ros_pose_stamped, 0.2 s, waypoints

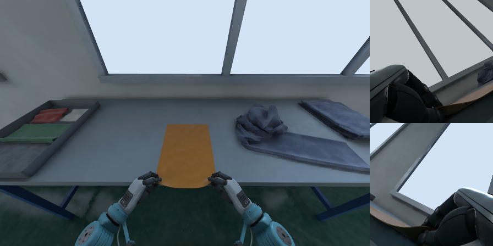R 404 -106 24, 65 56 -52, 51 19 84, 0, tips 15 37 126, 22 52 126, 3 50 127. L 404 106 24, 65 -56 -51, -50 19 -84, 0, tips 16 -37 126, 21 -50 125, 4 -49 125. Base. Head 0 40. Camera 181 0 502, 77 0 -64, 0 -100 0
right_pose: {position: {x: 0.4040, y: -0.1062, z: 0.0239}, orientation: {x: 0.436, y: 0.754, z: 0.463, w: 0.164}}
right_gripper: {position: 0.0000}
right_thumb: {thumb_x: 0.0155, thumb_y: 0.0374, thumb_z: 0.1258}
right_index: {index_x: 0.0217, index_y: 0.0524, index_z: 0.1263}
right_middle: {middle_x: 0.0035, middle_y: 0.0500, middle_z: 0.1269}
left_pose: {position: {x: 0.4043, y: 0.1058, z: 0.0238}, orientation: {x: -0.433, y: 0.755, z: -0.465, w: 0.163}}
left_gripper: {position: 0.0000}
left_thumb: {thumb_x: 0.0158, thumb_y: -0.0370, thumb_z: 0.1256}
left_index: {index_x: 0.0215, index_y: -0.0498, index_z: 0.1255}
left_middle: {middle_x: 0.0042, middle_y: -0.0486, middle_z: 0.1255}
base: {forward: 0.0000, left: 0.0000, turn_left: 0.000}
head: {pan: 0.000, tilt: 0.699}

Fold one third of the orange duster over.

right_pose: {position: {x: 0.4145, y: -0.1044, z: 0.0458}, orientation: {x: 0.432, y: 0.803, z: 0.407, w: 0.058}}
right_thumb: {thumb_x: 0.0183, thumb_y: 0.0710, thumb_z: 0.1101}
right_index: {index_x: 0.0191, index_y: 0.0300, index_z: 0.1159}
right_middle: {middle_x: 0.0054, middle_y: 0.0364, middle_z: 0.1191}
left_pose: {position: {x: 0.4150, y: 0.1044, z: 0.0455}, orientation: {x: -0.429, y: 0.805, z: -0.405, w: 0.057}}
left_thumb: {thumb_x: 0.0179, thumb_y: -0.0672, thumb_z: 0.1129}
left_index: {index_x: 0.0185, index_y: -0.0318, index_z: 0.1168}
left_middle: {middle_x: 0.0050, middle_y: -0.0398, middle_z: 0.1202}
base: {forward: -0.0001, left: -0.0001, turn_left: 0.000}
head: {pan: 0.010, tilt: 0.699}
